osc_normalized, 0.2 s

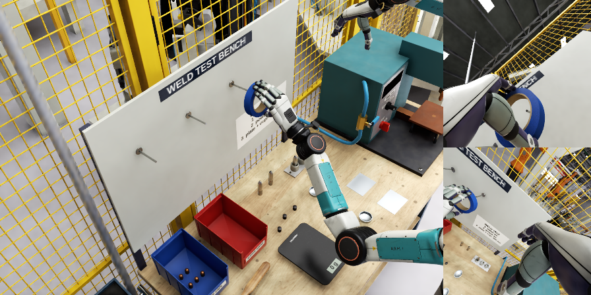R 601 -142 1597, 0 0 -100, 100 0 0, 93, tips 15 -10 122, 21 103 119, 4 105 123, -13 105 119, -28 101 98. L 744 105 1454, 99 0 -11, -11 0 -99, 93, tips 16 13 121, 21 -102 120, 4 -105 123, -12 -103 120, -28 -97 101. Camera 63 929 2334, 51 -47 -72, -73 -68 -7

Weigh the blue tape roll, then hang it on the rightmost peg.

[0.000, 0.000, 0.000, 0.000, 0.000, 0.000, -1.00, 0.000, 0.000, 0.000, 0.000, 0.000, 0.000, 0.000, 0.000, 0.000, 0.000, 0.000, 0.000, 0.000, 0.000, 0.000, 0.030, -0.001, -0.002, 0.000, 0.000, 0.000, -0.84, 0.000, 0.000, 0.000, 0.000, 0.000, 0.000, 0.000, 0.000, 0.000, 0.000, 0.000, 0.000, 0.000, 0.000, 0.000]
